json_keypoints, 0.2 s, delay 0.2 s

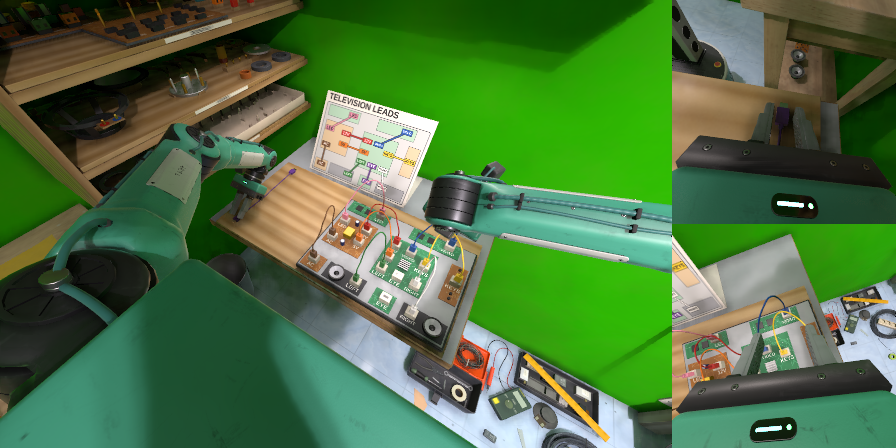R 591 20 250, 63 -12 -77, -19 -98 0, 55. L 459 649 38, -79 1 -61, 1 100 0, 26. Base. Head 32 50. Camera 122 44 704, 54 34 -77, 53 -85 0
{"right": {"points": [515.7, 34.7, 342.1, 598.2, 57.0, 249.8, 584.0, -16.7, 249.9]}, "left": {"points": [553.3, 648.2, 111.8, 459.0, 672.3, 38.0, 458.4, 626.2, 38.1]}, "base": [0.0, 0.0, 0.000], "head": [0.560, 0.869]}

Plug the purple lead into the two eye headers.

{"right": {"points": [515.5, 34.8, 342.1, 598.1, 57.1, 249.9, 583.8, -16.7, 250.0]}, "left": {"points": [554.3, 648.2, 101.2, 460.0, 672.5, 27.2, 459.4, 626.4, 27.3]}, "base": [0.1, -0.1, 0.000], "head": [0.560, 0.867]}
